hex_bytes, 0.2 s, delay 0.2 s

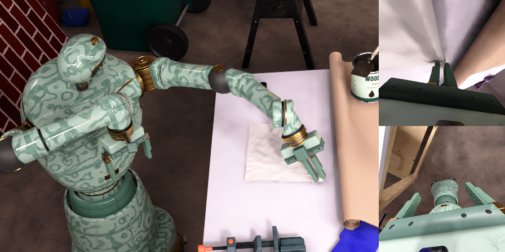R -316 1131 1146, 0 100 0, -78 0 -62, 110. L 204 1215 1119, 42 83 -37, 88 -47 -6, 11. Camera 2188, -9 66 75, 99 13 0

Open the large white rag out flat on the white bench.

8008008008008008000007E38357B8800800800CD4
